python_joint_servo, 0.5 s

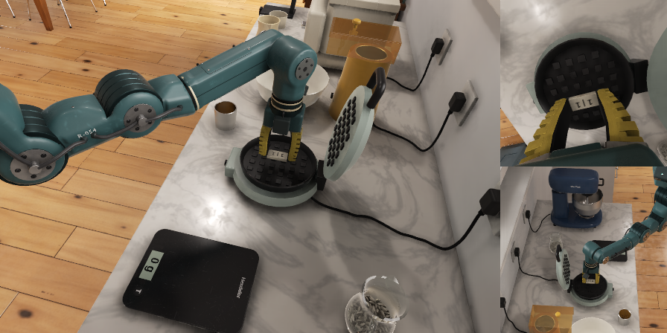R joints 41 17 66 19 0 -103 -42, 333 -371 88, 0 0 -100, 1 -100 0, 45. Torso joints 484. Base. Camera -256 -422 622, 70 13 -70, 25 -97 6
arm.servo_j([0.718, 0.300, 1.158, 0.339, 0.000, -1.803, -0.731])
arm.gripper.move(0.045)
torso.move(0.484)
base.move(0.000, 0.000, 0.000)

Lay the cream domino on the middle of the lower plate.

arm.servo_j([0.712, 0.312, 1.119, 0.331, 0.000, -1.762, -0.726])
arm.gripper.move(0.039)
